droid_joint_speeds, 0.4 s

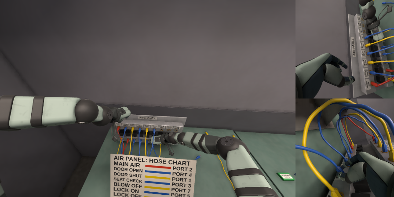R joints 85 17 49 73 0 -14 -118, 553 10 892, 31 15 -94, -6 99 14, 4, tips 13 26 105, 14 49 106, 5 37 56, -8 35 50. L joints 154 37 41 129 43 12 -55, 497 180 1199, 35 32 -88, -77 63 -8, 17, tips 12 -19 105, 13 -60 105, 5 -36 62, -8 -34 55. Torso joints 847. Base. Camera 143 10 1598, 81 9 -58, 11 -99 0

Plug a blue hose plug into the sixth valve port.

[0.00, 0.01, -0.01, 0.01, -0.01, 0.02, -0.01, 1.00, 0.000, 0.000, 0.000, 0.000, 0.000, 0.000, 0.000, 0.000, 0.000, 0.000, 0.000, 0.000, 0.00, 0.00, 0.00, 0.00, 0.00, 0.00, 0.00, 0.78, 0.000, 0.000, 0.000, 0.000, 0.000, 0.000, 0.000, 0.000, 0.000, 0.000, 0.000, 0.000, 0.000, 0.000, 0.000, 0.000]
